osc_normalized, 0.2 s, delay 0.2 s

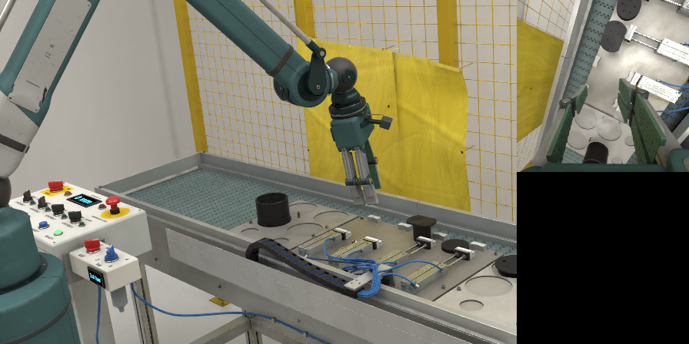R 488 -770 123, 10 -17 -98, -91 38 -16, 70. Camera -1254 -676 753, 95 10 -31, 6 -99 -12

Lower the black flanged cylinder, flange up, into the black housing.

[-0.127, -0.240, -0.027, 0.106, 0.036, -0.192, 0.15]
